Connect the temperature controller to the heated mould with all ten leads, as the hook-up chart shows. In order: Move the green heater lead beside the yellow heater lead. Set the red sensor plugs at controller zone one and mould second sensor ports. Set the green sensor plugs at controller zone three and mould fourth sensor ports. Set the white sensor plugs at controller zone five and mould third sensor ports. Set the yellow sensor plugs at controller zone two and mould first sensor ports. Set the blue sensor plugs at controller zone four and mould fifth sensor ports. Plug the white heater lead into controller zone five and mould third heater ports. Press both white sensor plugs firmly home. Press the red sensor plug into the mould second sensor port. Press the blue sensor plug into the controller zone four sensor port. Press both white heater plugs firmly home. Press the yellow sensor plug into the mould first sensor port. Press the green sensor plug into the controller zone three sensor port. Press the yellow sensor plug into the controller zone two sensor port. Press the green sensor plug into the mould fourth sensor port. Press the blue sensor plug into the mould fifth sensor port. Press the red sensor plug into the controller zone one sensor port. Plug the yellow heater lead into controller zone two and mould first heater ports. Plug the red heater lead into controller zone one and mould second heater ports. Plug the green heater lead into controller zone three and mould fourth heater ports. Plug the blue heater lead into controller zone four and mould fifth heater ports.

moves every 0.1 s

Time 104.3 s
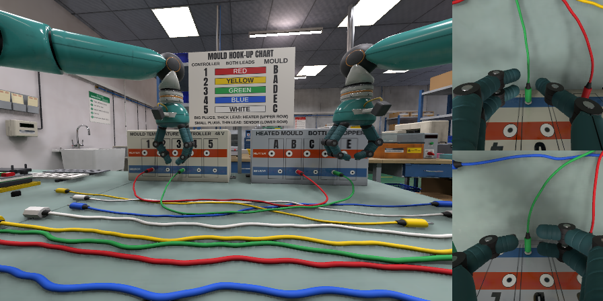C503 R579509347501600507400501504020t500481630i512517631m488518631e617461280 L464509356500600508401499515018t500518646i512483646m488483647e406459305

hold
Rt500494506i500507506m500506505
Rt500478516i500524516m500523515
Rt500459517i500544517m500543517
Rt500454510i500548509m500548509
Rt500466501
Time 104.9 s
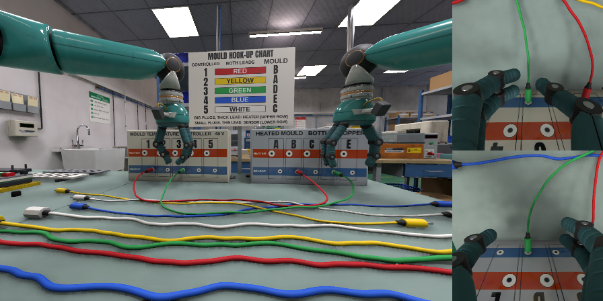C503 R579509347501600506400501504096t500444648i512557649m488557649e617461280 L464509356500600508401499515018t500518646i512483646m488483647e406460305

Rt500481497i500517497m500517497
hold
hold
R502500497500504500500t500504500i500496500m500496500 L496499498500496500500
R504499494500508500500t500510500i500490500m500490500 L491499495500492500500
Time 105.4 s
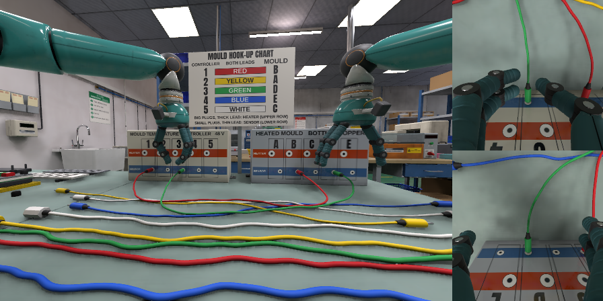C503 R579509346501600506400501506126t500426646i512573646m488572646e618461280 L463509356500600508401499512018t500518646i512483646m488483647e406459304

R505499492500511500500t500512500i500488500m500488500 L489499494500490499500
R505499491500512500500t500511500i500488500m500488500 L488499494499489499500
R505500490500512501500t500508500i500488500m500488500 L488499495499488500500
R506501490500513501500t500506500i500488500m500488500 L487499495500487500500
R506500490500514500500t500505500i500488500m500488500e506495491 L487499494500486500500e489495493
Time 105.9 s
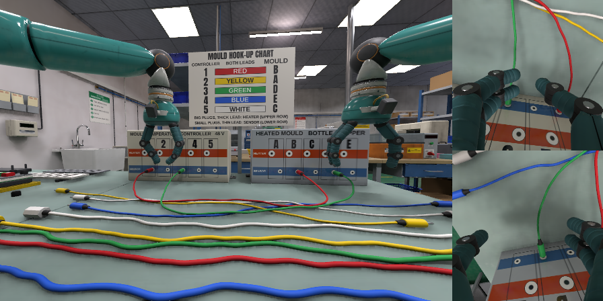C503 R582509341502600506404500528095t500442646i512554647m488553647e621461275 L457509353499600508400500491018t500518646i512483646m488483647e400459301

R505499489500514500500t500506500i500488500m500488500 L486499493500486500500
R505499489500515500500t500507500i500488500m500488500 L486498492500485500500
R506500489500515500500t500508500i500488500m500488500 L484499492499485500500
R506499489500516500500t500509500i500488500m500488500 L484499492499484500500
R505499489499516501500t500509500i500488500m500488500 L484500491500484499500
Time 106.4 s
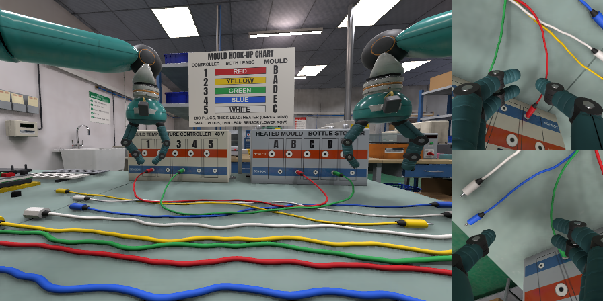C503 R585509335504600506416500554067t500452646i512536647m488536647e624459270 L449508348497600507407500463018t500518646i512483646m488483647e394457297

R506500488499516501500t500509500i500488500m500488500 L484500491500484499500
R507501487500517500500t500509500i500488500m500488500 L484500491499484500500
R508501487500517500500t500512500i500488500m500488500 L484501491499483500500
R508502487500517500500t500512500i500495500m500495500 L483502492500482500500
R507503486500518500500t500513500i500495500m500495500 L483504492500482500500
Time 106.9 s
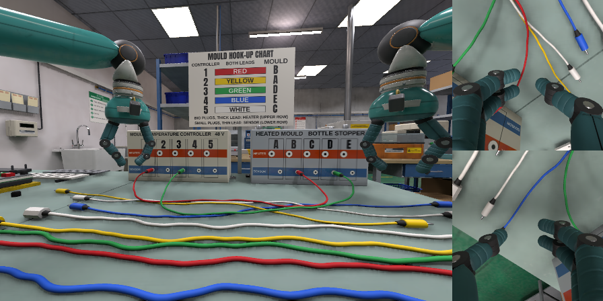C503 R589509329505600504437500578035t500468646i512520647m488520647e628458264 L440509344496600505423500436018t500518646i512483646m488483647e387457291

R507504486500519501500t500513500 L483505491499482500500
R507505488499519501500t500504499i500495499m500495499 L483505491499482500500e489496487
R506506488499518500500t500513495i500488496m500488496e504496490 L484505490499482499500
R506506488500517500500t500504498i500498499m500498499 L485505491500483499500
R506504489500516500500t500512497i500494498m500494498 L485506492500484500500
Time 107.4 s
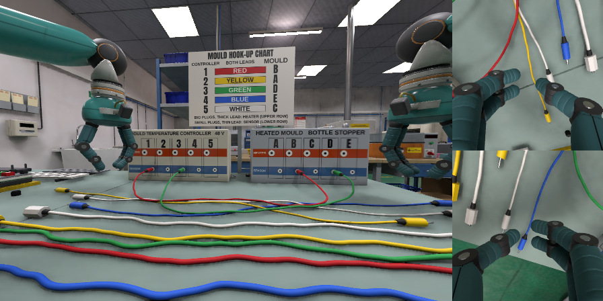C503 R592511322505600503467499594011t500483643i512511645m488511645e631456258 L431511339496600504449501414018t500518646i512483646m488483647e381455284

R506508489499515500500t500498502i500506502m500506502 L487509493499485500500
R506507490500513500500i500505502 L488507495500487500500
R505508491500511501500 L488508494500489500500
R504508492500510501500t500498501 L489508494500491500500
R504509493500508500500 L491508496500492500500
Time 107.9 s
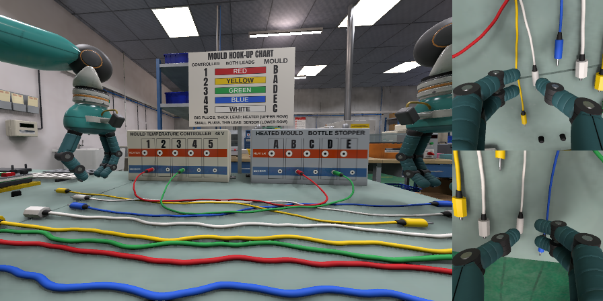C503 R595516316505600501490500600018t500482645i512517647m488516646e633456253 L425515335495600502470500405018t500518646i512483646m488483647e377456279

R504510494500506500500 L492509497499493500500
R503510495500505500500 L493510497499495500500
R503509496500504500500 L494510498500497500500
R502506497 L497506499500498500500
L499502499500499500500
